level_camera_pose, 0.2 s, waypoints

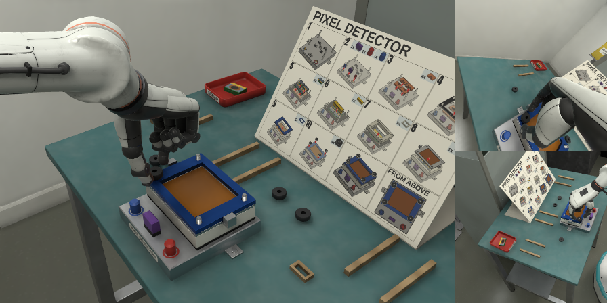R -134 509 661, 1 100 -2, 36 1 93, 21, tips 21 37 176, 21 96 178, 9 62 105, -14 57 94, -30 56 85. Base. Camera 611, -1 59 81, 100 2 0
R466627415501600498536501593021t500500500i500500500m500500500r500500500l500500500 B500500500

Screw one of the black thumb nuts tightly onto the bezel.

R467627415500600499521501598021
